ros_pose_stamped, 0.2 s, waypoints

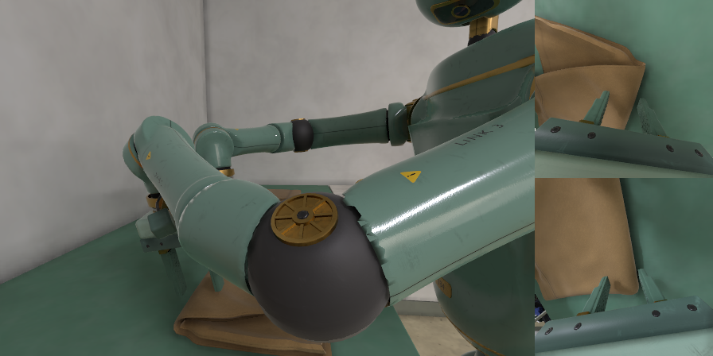R 552 -65 49, -17 9 -98, 99 0 -17, 50. L 554 108 45, -18 -14 -97, 98 0 -18, 50. Base. Camera 393 518 259, 13 -98 -12, -99 -13 -1
right_pose: {position: {x: 0.5524, y: -0.0649, z: 0.0487}, orientation: {x: -0.705, y: -0.703, z: 0.028, w: 0.091}}
right_gripper: {position: 0.0501}
left_pose: {position: {x: 0.5544, y: 0.1079, z: 0.0449}, orientation: {x: -0.697, y: -0.709, z: 0.111, w: 0.015}}
left_gripper: {position: 0.0500}
base: {forward: 0.0000, left: 0.0000, turn_left: 0.000}

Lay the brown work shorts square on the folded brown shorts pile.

right_pose: {position: {x: 0.5524, y: -0.0649, z: 0.0287}, orientation: {x: -0.705, y: -0.702, z: 0.030, w: 0.093}}
left_pose: {position: {x: 0.5544, y: 0.1079, z: 0.0269}, orientation: {x: -0.697, y: -0.708, z: 0.113, w: 0.017}}
base: {forward: 0.0002, left: 0.0000, turn_left: 0.000}
